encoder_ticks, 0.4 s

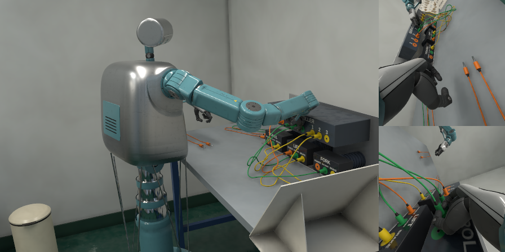R joints 48 60 -33 73 115 -68 -97, 550 -382 164, 44 17 -88, 12 96 24, 3, tips 22 33 107, 18 58 108, 7 46 63. L joints 42 49 -45 120 60 -64 -24, 448 161 112, 24 8 -97, -30 95 0, 13, tips 18 -27 107, 17 -66 108, 7 -44 74. Torso joints 318. Base. Camera -723 -1485 653, 52 81 -26, 83 -56 -7
2590,2727,1678,2874,3359,1275,944,3,22,33,107,18,58,108,7,46,63,2522,2604,1531,3411,2733,1317,1773,13,18,-27,107,17,-66,108,7,-44,74,318,0,0,2048

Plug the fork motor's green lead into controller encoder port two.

2606,2715,1675,2848,3352,1267,936,0,19,51,97,22,42,97,7,46,63,2524,2602,1530,3407,2733,1316,1772,12,18,-27,106,17,-66,108,7,-44,74,318,0,0,2048
